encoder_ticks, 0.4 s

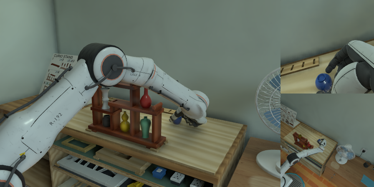R joints 20 45 77 69 43 -51, 874 -78 44, 30 72 -63, 92 -38 0, 34, tips 21 29 176, 21 106 178, 9 62 105, -14 57 94, -30 55 84. Torso joints 395. Base. Camera -153 -505 475, 82 51 -28, 53 -85 0
2277,2560,2919,2835,2536,1471,34,21,29,176,21,106,178,9,62,105,-14,57,94,-30,55,84,395,0,0,2048

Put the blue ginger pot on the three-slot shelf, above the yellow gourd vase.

2277,2560,2919,2835,2536,1471,24,21,35,176,21,98,178,9,62,106,-14,57,94,-30,56,84,395,0,0,2048
